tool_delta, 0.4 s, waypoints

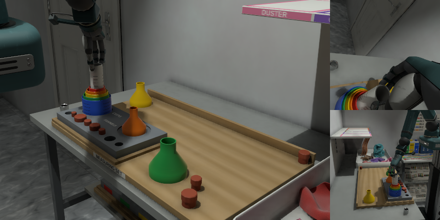R -213 276 1079, 0 100 -2, 16 2 99, 33, tips 15 22 125, 21 69 126, 4 71 125. Base. Camera 477, 0 37 93, 100 -1 0

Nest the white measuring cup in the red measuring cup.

R500500510500500500485t501514497i499490498m500494498 B500500500
